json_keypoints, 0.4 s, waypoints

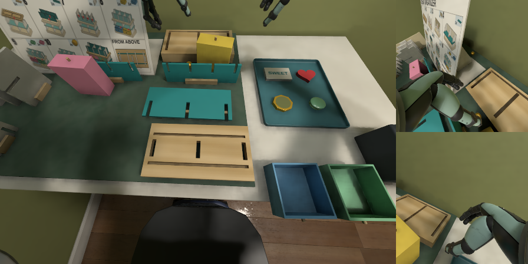R 675 -148 955, 8 42 -90, 100 -7 5, 54, tips 13 6 105, 17 73 106, 4 73 105. L 665 83 949, 31 -34 -89, -12 -94 32, 70, tips 13 1 105, 17 -81 106, 3 -82 105. Base. Camera 272 2 1127, 41 3 -91, 3 -100 -1
{"right": {"points": [665.6, -198.5, 1062.9, 638.0, -144.9, 952.7, 712.1, -150.4, 956.6], "thumb": [12.7, 6.0, 104.6], "index": [17.3, 72.9, 105.6], "middle": [3.6, 73.3, 105.2]}, "left": {"points": [627.0, 123.9, 1054.9, 659.4, 40.4, 963.2, 670.0, 125.4, 934.1], "thumb": [13.0, 1.3, 105.0], "index": [17.5, -81.3, 106.1], "middle": [3.5, -82.2, 105.4]}, "base": [0.0, 0.0, 0.000]}

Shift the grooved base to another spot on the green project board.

{"right": {"points": [712.6, -195.3, 1037.3, 686.0, -141.5, 926.9, 760.1, -147.3, 931.3], "thumb": [12.0, 5.2, 104.5], "index": [17.3, 72.8, 105.6], "middle": [3.5, 72.9, 105.2]}, "left": {"points": [673.5, 118.9, 1023.9, 707.5, 41.7, 929.3, 716.6, 118.9, 904.7], "thumb": [13.1, -0.4, 104.8], "index": [17.5, -79.0, 105.7], "middle": [3.5, -79.0, 105.4]}, "base": [0.2, -0.3, 0.000]}
